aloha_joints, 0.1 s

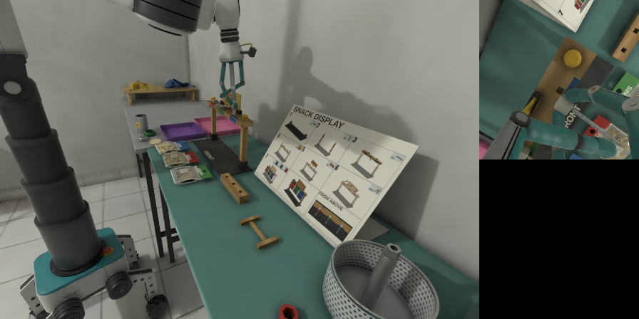R joints 60 55 -66 111 66 -92 -113, 579 -302 257, 13 -4 -99, -95 28 -14, 42, tips 0 53 155, 13 7 201, -13 7 201. Torso joints 495. Base. Camera 29 -911 441, 62 65 -45, 74 -67 4
[1.055, 0.959, -1.147, 1.929, 1.159, -1.613, -1.973, 0.24, 0.000, 0.053, 0.155, 0.013, 0.007, 0.201, -0.013, 0.007, 0.201, 0.495, 0.000, 0.000, 0.000]

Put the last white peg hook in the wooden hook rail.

[1.050, 0.963, -1.149, 1.935, 1.143, -1.598, -1.974, 0.16, 0.000, 0.053, 0.155, 0.003, 0.006, 0.198, -0.002, 0.004, 0.197, 0.495, 0.000, 0.000, 0.000]
